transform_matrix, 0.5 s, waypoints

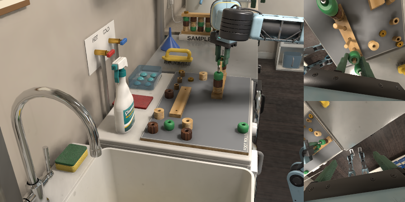R 428 -56 1173, 0 0 -100, 0 -100 0, 110. L 471 196 969, 0 0 -100, 96 -28 0, 36. Base. Camera -92 1441 1509, 53 -69 -48, -80 -59 -3
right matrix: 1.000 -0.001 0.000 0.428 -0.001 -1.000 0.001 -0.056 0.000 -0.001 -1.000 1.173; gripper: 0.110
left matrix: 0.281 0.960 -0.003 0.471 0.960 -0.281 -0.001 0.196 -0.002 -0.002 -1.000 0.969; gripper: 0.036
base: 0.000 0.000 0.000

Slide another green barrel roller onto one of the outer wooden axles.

left matrix: 0.281 0.960 0.001 0.470 0.960 -0.281 -0.003 0.196 -0.003 0.001 -1.000 0.911; gripper: 0.026
